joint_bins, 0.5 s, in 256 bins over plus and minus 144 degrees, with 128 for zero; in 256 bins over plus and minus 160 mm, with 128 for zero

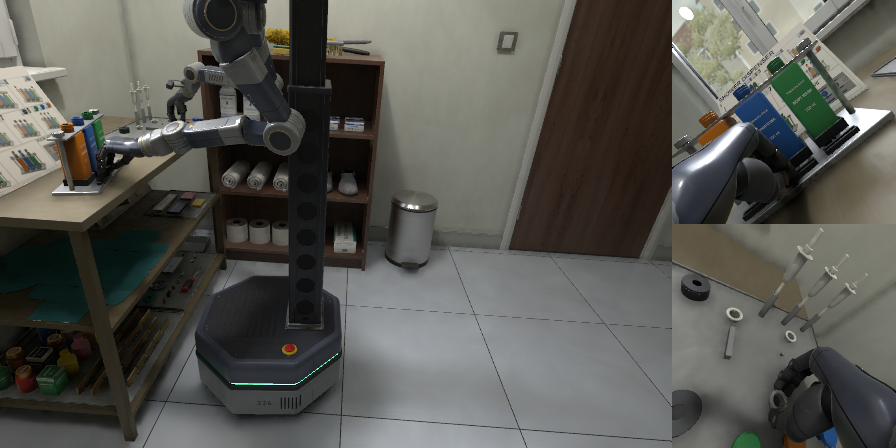R joints 96 40 -77 82 29 -56 14, 431 -542 784, 0 0 -100, 84 -54 1, 22, tips 15 27 124, 24 64 125, 6 63 125, -10 40 62, -22 39 56. L joints 29 -28 -44 98 -86 -14 70, 438 51 790, 58 -2 -82, -82 2 -58, 0, tips 12 -48 121, 21 -49 125, 4 -53 127, -12 -47 121, -28 -49 110. Torso joints 577. Base. Camera -144 1173 1199, -5 -89 -45, -100 3 5

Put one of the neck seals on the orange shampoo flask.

128 130 129 133 129 122 129 18 128 130 128 128 127 128 128 126 128 128 128 128 128 128 128 128 128 128 128 128 128 128 0 128 128 128 128 128 128 128 128 128 128 128 128 128 128 128 128 128 128 128
